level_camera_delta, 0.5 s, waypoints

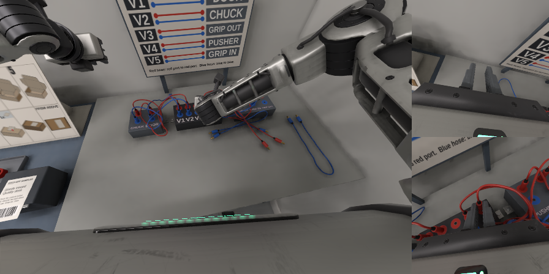R 28 391 431, 9 56 82, 99 0 -11, 11. L -330 227 426, -18 64 74, 97 0 23, 23. Base. Head -3 57. Camera 465, 0 84 54, 100 0 0

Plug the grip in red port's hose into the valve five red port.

R500515500499500500489 L500500500 B500500500 E500499
